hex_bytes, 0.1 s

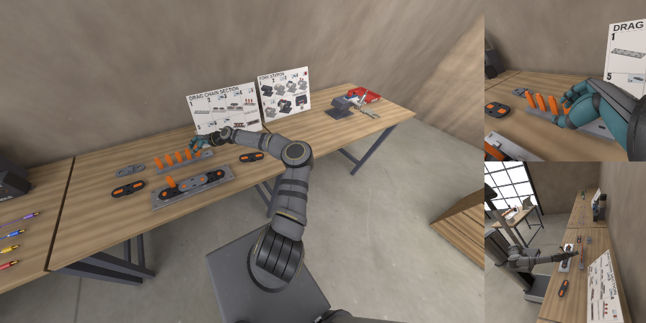R -242 547 559, -70 62 -36, -47 -1 88, 26, tips 13 20 105, 18 58 106, 3 58 106. Base. Head -26 49. Camera 686, 0 75 66, 100 0 0

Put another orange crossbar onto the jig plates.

75F8B875A7F27EF822AD8800800800800800800800800800800800800800800
